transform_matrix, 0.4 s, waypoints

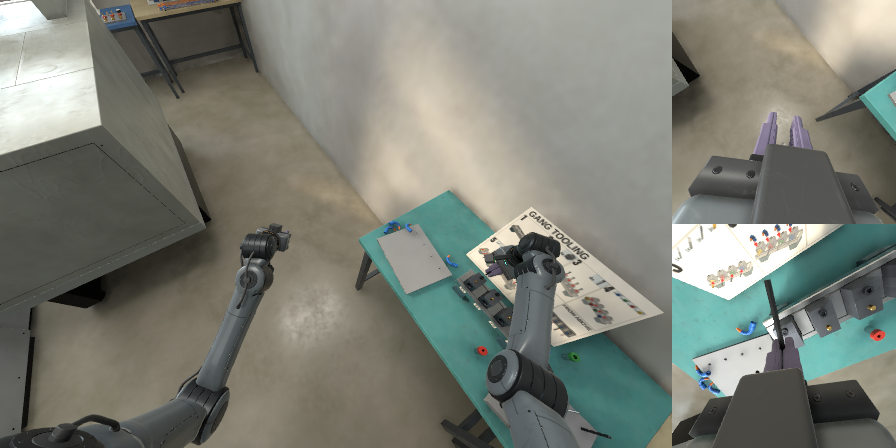R 611 -447 1031, 1 0 -100, -89 -45 -1, 5. L 531 294 1104, 60 12 -79, 4 -99 -12, 22. Base. Head 15 60. Camera 225 17 1794, 49 13 -86, 26 -97 0
right matrix: 0.451 -0.893 0.008 0.611 -0.893 -0.451 -0.002 -0.447 0.005 -0.007 -1.000 1.031; gripper: 0.005
left matrix: 0.798 0.039 0.602 0.531 -0.041 -0.992 0.118 0.294 0.602 -0.119 -0.790 1.104; gripper: 0.022
base: 0.000 0.000 0.000
head: 0.260 1.039

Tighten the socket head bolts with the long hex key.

right matrix: 0.426 -0.905 -0.001 0.613 -0.905 -0.426 -0.002 -0.451 0.001 0.002 -1.000 1.027; gripper: 0.000
left matrix: 0.798 0.035 0.602 0.531 -0.046 -0.992 0.118 0.294 0.601 -0.122 -0.790 1.104
